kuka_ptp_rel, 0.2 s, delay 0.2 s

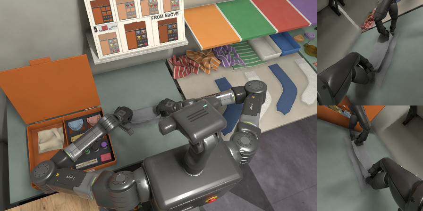R joints 82 49 -103 128 -150 49 -119, 405 -73 824, 11 9 -99, 76 63 14, 0, tips 14 42 123, 21 57 125, 5 52 124, -13 51 122, -28 53 110. L joints 57 55 -71 122 49 -48 24, 429 112 822, 10 -10 -99, -68 72 -14, 1, tips 17 -39 123, 21 -55 125, 4 -55 125, -12 -51 122, -28 -52 109. Torso joints 251. Base. Camera -114 215 1901, 46 -23 -86, -34 -94 7

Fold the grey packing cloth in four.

R: PTP_REL {A1 0.24, A2 0.10, A3 -0.19, A4 0.47, A5 0.77, A6 0.46, A7 -0.15}
R: GRIP(32.0)
R: SET_thumb({thumb_x -0.7, thumb_y -13.6, thumb_z 1.1})
R: SET_index({index_x 0.1, index_y 11.5, index_z 1.0})
R: SET_middle({middle_x 0.3, middle_y 11.5, middle_z -0.1})
R: SET_ring({ring_x 0.0, ring_y 13.4, ring_z -0.9})
R: SET_little({little_x 1.6, little_y 8.9, little_z -0.8})
L: PTP_REL {A1 0.03, A2 0.31, A3 -0.07, A4 0.56, A5 -0.10, A6 -0.67, A7 0.17}
L: GRIP(32.4)
L: SET_thumb({thumb_x -0.5, thumb_y 13.3, thumb_z 1.0})
L: SET_index({index_x -0.5, index_y -12.4, index_z 0.1})
L: SET_middle({middle_x 0.0, middle_y -9.4, middle_z 0.6})
L: SET_ring({ring_x 0.8, ring_y -12.5, ring_z -0.9})
L: SET_little({little_x 0.8, little_y -12.4, little_z -0.8})
